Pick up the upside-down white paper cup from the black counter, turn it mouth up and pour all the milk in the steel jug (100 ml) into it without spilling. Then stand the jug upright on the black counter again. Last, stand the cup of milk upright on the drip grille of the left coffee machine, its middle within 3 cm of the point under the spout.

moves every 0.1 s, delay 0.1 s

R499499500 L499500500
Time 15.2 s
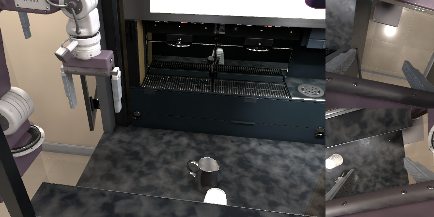C534 R454610407500600500401500516110e391545415 L368591489499600500401499516110e327557455

R503501500500502499500 L499500500
R510504499500505499500
R522510498500509497500
R536516496500515495500
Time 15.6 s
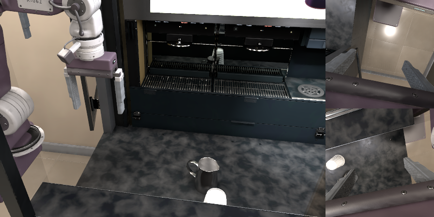C534 R457611406501600500402501521110e392545415 L368591489499600500401499516110e327557455

R546522495500519494500
R552527494500522493500
R555531494501524492500
R554533495502524491500
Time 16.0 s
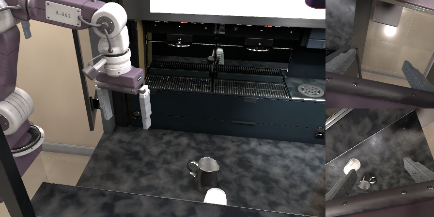C534 R477621404508600499412508547110e406547413 L368591489499600500401499516110e327557455

R552534495502524491500
R550536496503524491500
R548539496503525490500
R547541497504525490500
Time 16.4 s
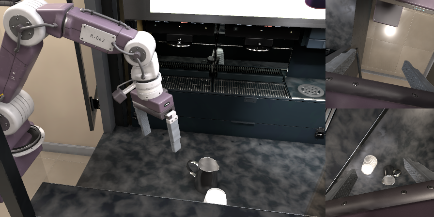C534 R499637402518598498435513575110e423554411 L368591489499600500401499516110e327557455

R545543497505524490500
R543545497506524490500
R540547498507525490500
R538549499507525490500
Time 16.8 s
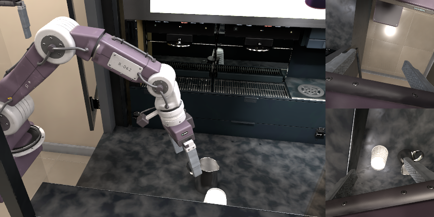C534 R518656401528596497467513594110e438564410 L368591489499600500401499516110e327557455

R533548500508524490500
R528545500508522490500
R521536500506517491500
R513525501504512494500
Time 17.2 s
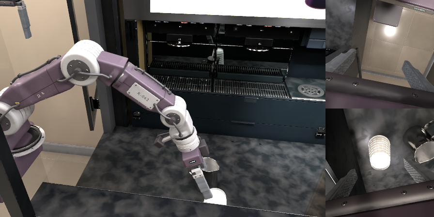C534 R531676401538592496501504600110e449578409 L368591489499600500401499516110e327557455

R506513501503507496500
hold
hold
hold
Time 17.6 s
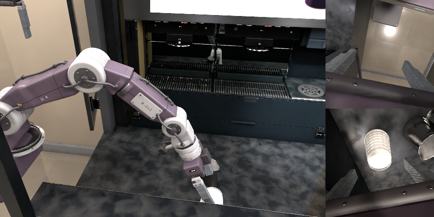C534 R534681402542591496510500600110e453583409 L368591489499600500401499516110e327557455

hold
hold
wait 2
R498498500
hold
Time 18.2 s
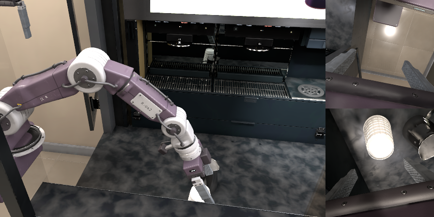C534 R534681402542591496510500600110e452583409 L368591489499600500401499516110e327557455

hold
R498499501
R494502503500500501500
R489505504500499503500
R485512506501499505500
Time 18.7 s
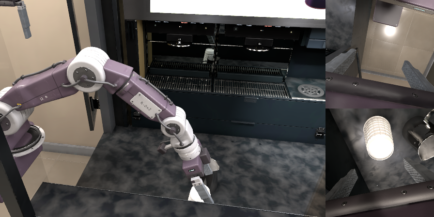C534 R533681402542591496510500600110e452582410 L368591489499600500401499516110e327557455

R484519507501499505484
R489526506500499504500
R497528503500499503500
R503525501
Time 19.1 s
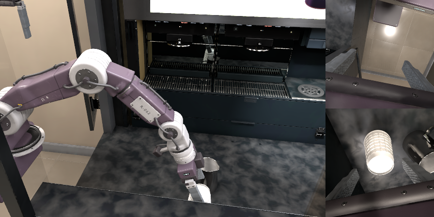C534 R528689404536593497508500600094e454585410 L368591489499600500401499516110e327557455

R505520500
R504512499
R501506499500500500470
R500502500
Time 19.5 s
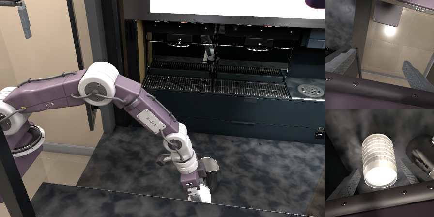C534 R530698404534594497508500600094e457593410 L368591489499600500401499516110e327557455

R499501500
hold
R499501500500500500496
hold
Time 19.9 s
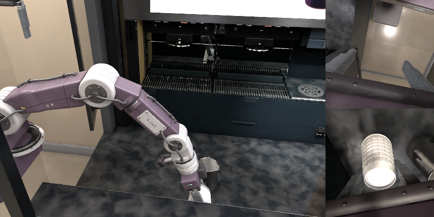C534 R530699404534594497508500600067e457594410 L368591489499600500401499516110e327557455

hold
R498496500500500500497 L502499502501500499500
R495489501500500500497 L505500504501500498500
R491478502500501500497 L506506500498500497500
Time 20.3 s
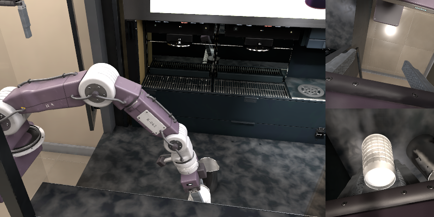C534 R529698404534594498508500600065e457594410 L369591490500600501401500516110e327557455

R484472503501501502497 L507514494493500497500
R473477506503504506497 L511525483486499497500
R462489509506507510497 L518536474478498497500
R450505515509511516497 L524543466471494496500
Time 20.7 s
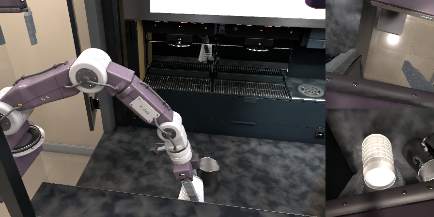C534 R521689406529596499512498599065e453584411 L374599485504599486401506514110e327557456

R440515521512514522497 L527545461467489496500
R433517527513516525497 L527541459464484498500
R430513530514517526500 L524536459462480500500
R430505533514518527497 L521529461461476503500
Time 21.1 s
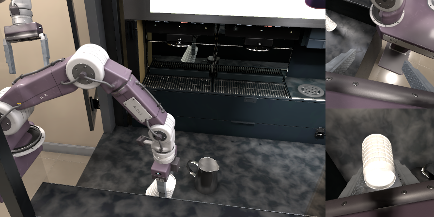C534 R496695415500599511534489593064e451581411 L386617469514581444401511492110e330562462

R431498536515518528500 L520524465460473506500
R433491539515517528497 L521519472461472509500
R437484542516518529500 L522515478461472512500
R441475544516518530500 L522513485462471514500
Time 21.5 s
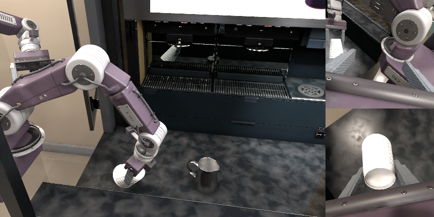C534 R469693430469589534561491579064e452581410 L395627456535543417411487456110e332568469

R446467545517518531497 L522513491463471515500
R452458545517518532500 L522515497464471517500
R459452544518518533500 L522517503464472518500
R469449540518517531500 L522520509464471518500
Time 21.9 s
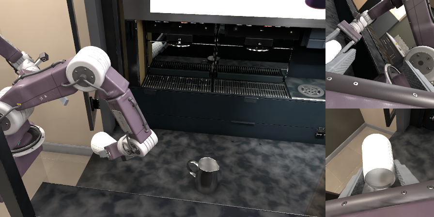C534 R447679448449560562580507559064e452582409 L405633453563510423442441444110e335575474

R479450534517516528497 L523524514465470518500
R487460524513512522500 L523530519468469518500
R493473514509507515500 L523533523470468518500
R497486506506503507500 L520533525475468516500
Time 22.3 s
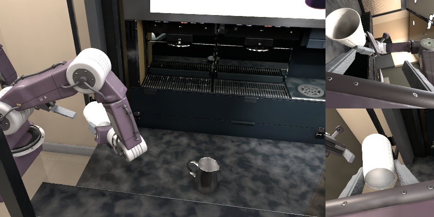C534 R439661461447527581585527546064e452583408 L416643460589498455481408467110e340583476

R499495502503502503500 L517531525481470513500
L511522520488477509500
L506512513494485505500
L502505507497492502500
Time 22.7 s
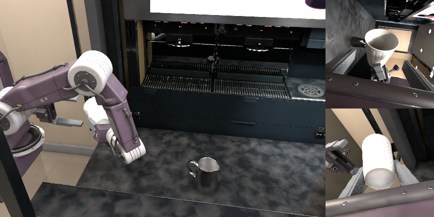C534 R439659462448522583584529545064e453584408 L422654469599506490505401489110e347587472

hold
hold
R499499500
hold
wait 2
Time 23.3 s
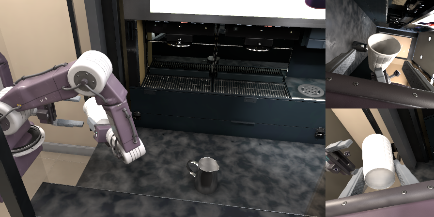C534 R439659462448522583584529545064e453584408 L423655470600507494506401491110e349587470

L498499500
L498498500
hold
hold
hold
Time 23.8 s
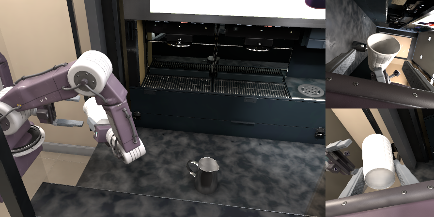C534 R439659462448522583584529545064e453584408 L423655470600507494506401491110e349587470

L504500499
L510501499
L519501499
L526502499501500500492
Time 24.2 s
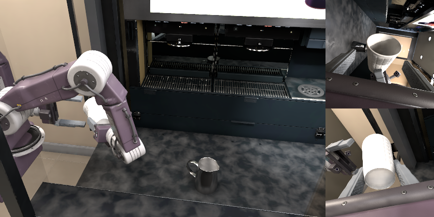C534 R439659462448522583584529545064e453584408 L426655470600506494506401491110e350587469

L529502498
L529501498
L525500498
L519500499
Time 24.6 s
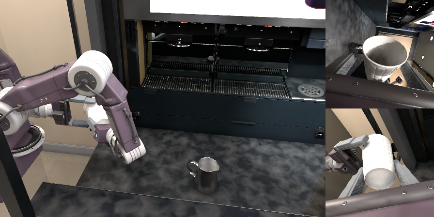C534 R439659462448522583584529545064e453584408 L439656469600506494506401490102e354590465

L511500499
L505500499500499500470
L502500500
L501500499
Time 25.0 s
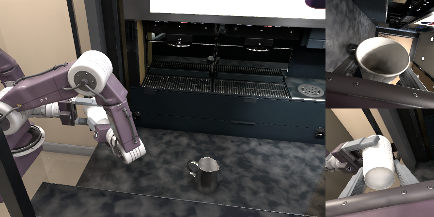C534 R439659462448522583584529545064e453584408 L443656469600506494506401490079e356592462

hold
hold
R498499501500499500525
hold
hold
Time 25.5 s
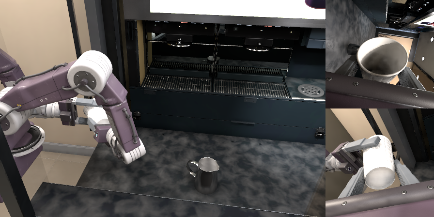C534 R439659462448522583585529545065e453584408 L444656469600506495506401490076e356592462

hold
hold
R500498496 L499499500500500500497
R504496491
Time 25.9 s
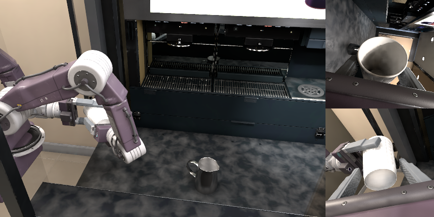C534 R439659462448522582584529545090e453584408 L444656468600506494506401490075e356592462

R510494483 L500501500501501501500
R515493475500500499520 L502504498505502501497
R518496470498498496500 L508512495513505503500
R520502470495495491500 L514521492523508505497
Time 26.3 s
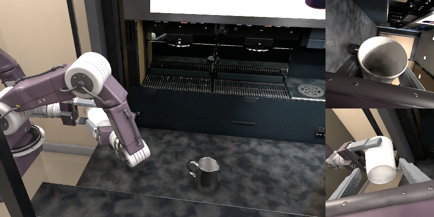C534 R444657455448523582584529545090e452584404 L445657468599508493507401487074e356592462

R522511475491490483500 L519530491534512507500
R525520481487486476500 L521537492542515509497
R532526484483484472500 L521538497546516509500
R539528484481482469500 L519536502547517508497
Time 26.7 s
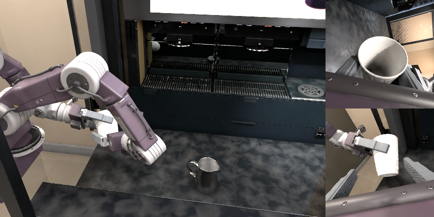C534 R453662444446543572583516553110e451582403 L453669464596522485510418444074e359598461

R546527483481481467500 L516533507547516507500
R553524482481481467500 L514531511545515506500
R560521483481482468500 L511529512538513505497
R565518485481482469500 L508528511529509504500
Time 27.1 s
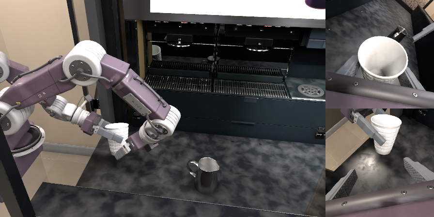C534 R472673437459581542569497572110e450578411 L461684467589543486498472404074e362606459

R568516488482483470500 L504527507517505502500
R570513491483483471500 L501526504508502501500
R570511496483484472500 L499521502503500501497
R568510501484484472500 L498514500
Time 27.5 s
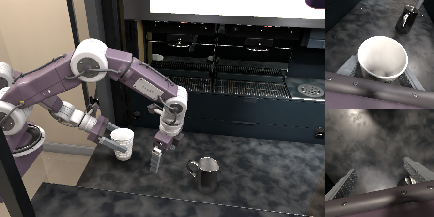C534 R501680432490599513546493589110e452581419 L464696470586550491490499401074e363616459

R563510506487484474500 L498508499
R555508510490486477500 L499504499
R540506510493489483500
R525504509495493489500 L498503500500500500536
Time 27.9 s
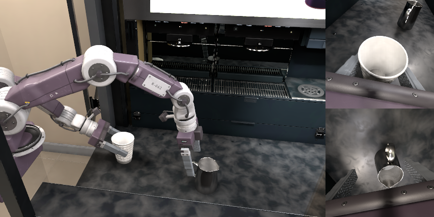C534 R527685434523597496524498597110e455589427 L464700470586550492490500401074e363620458

R512502506497496494500 L498502500
L499500500
R499499500500500498500
hold
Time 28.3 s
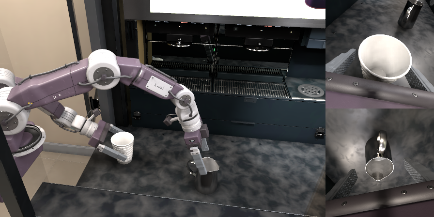C534 R534686436533594494517501599110e455592429 L464701470586550492490500401110e363621458

hold
hold
hold
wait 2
R498499499 L498499499
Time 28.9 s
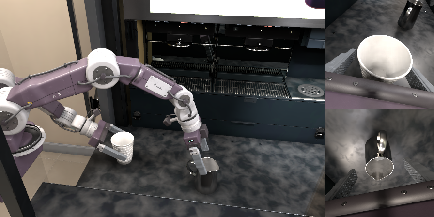C534 R534686436534594494517500599110e455591429 L464701470586550492490500401110e363621458

R498499498
L498499499
hold
hold
R500504499 L494495500
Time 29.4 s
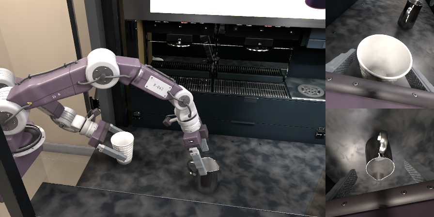C534 R534686436534594494517500599110e455591429 L463701470586550492490500401110e363621458

R502511499 L488490500
R504521498 L479483501
R506529497 L471477502499500500500
R507533496 L464474505498500501500
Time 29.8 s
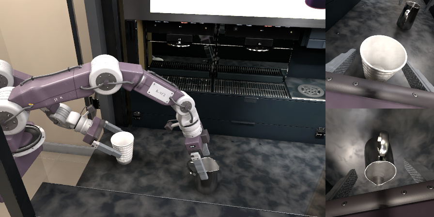C534 R536695435533594494517500599110e458599429 L456694471586550492491500400110e362609460

R506532496 L459476509496499501500
R504526498 L454486514492498501500
R502520499 L450497520488496501500
R501513500 L445506523482493502500
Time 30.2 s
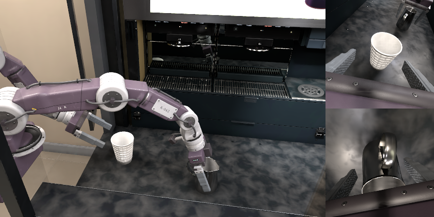C534 R538706434533594494517500598110e460610428 L440688476586550491494493400110e357598465

R500508500500500500460 L441510523477491502500
R499503500500500500460 L438509518472490501500
R499499499500500499460 L435505512469489500500
R499498499500500499460 L434498504467488498500
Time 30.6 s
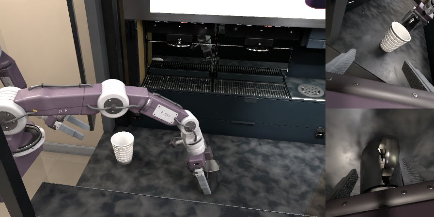C534 R539709434533594494517500598090e460615428 L416691485587547486507459409110e345597479

R499498499500500499460 L435492498465488496500
R499498499500500500490 L442485494464489495500
R498498499500500500490 L450480492467490494500
R499498499500500500490 L464482492475492495500
